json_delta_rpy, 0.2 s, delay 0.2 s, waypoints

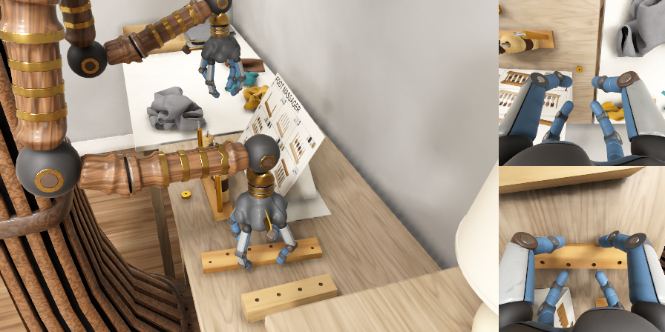R 414 -250 35, 0 0 -100, -63 77 0, 94, tips 0 -56 179, 57 0 179, 0 57 179, -57 0 179. L 459 321 213, 0 0 -100, -71 71 0, 59, tips 0 39 179, 39 1 179, 0 -39 179, -39 0 179. Base. Camera 176 -1028 836, 22 80 -56, 96 -27 -2

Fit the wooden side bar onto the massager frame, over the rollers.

{"right": {"position": {"x": 0.1, "y": -0.2, "z": -14.2}, "rotation": {"roll": 0.0, "pitch": -0.1, "yaw": 0.0}, "grip": 0.40, "thumb": {"thumb_x": 0.0, "thumb_y": 8.5, "thumb_z": 0.0}, "index": {"index_x": -8.2, "index_y": 0.0, "index_z": 0.0}, "middle": {"middle_x": 0.0, "middle_y": -8.4, "middle_z": 0.0}, "ring": {"ring_x": 8.2, "ring_y": 0.0, "ring_z": 0.0}}, "left": {"position": {"x": 0.1, "y": 0.1, "z": -0.1}, "rotation": {"roll": -0.3, "pitch": 0.3, "yaw": 0.1}, "thumb": {"thumb_x": 0.0, "thumb_y": -0.3, "thumb_z": -0.1}, "index": {"index_x": 0.1, "index_y": 0.0, "index_z": 0.0}, "middle": {"middle_x": 0.0, "middle_y": -0.1, "middle_z": 0.0}, "ring": {"ring_x": -0.1, "ring_y": 0.1, "ring_z": -0.1}}, "base": {"forward": 0.4, "left": 0.3, "turn_left": 0.0}}
